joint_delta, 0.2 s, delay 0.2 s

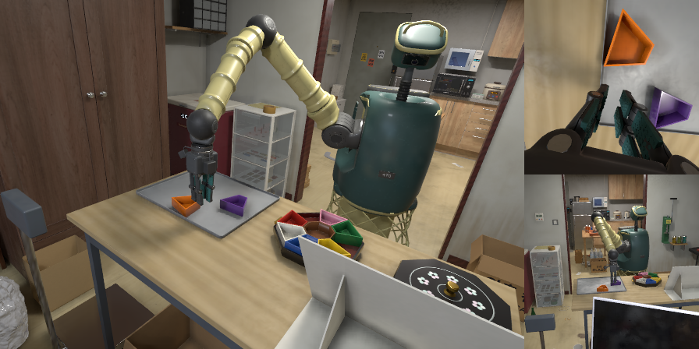R joints 160 40 -11 102 -40 -53 -63, 644 -585 101, 0 1 -100, -89 47 0, 22. Torso joints 530. Camera 1409 -195 565, -88 -23 -40, -29 95 9

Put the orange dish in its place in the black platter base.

R519542450440490468453500
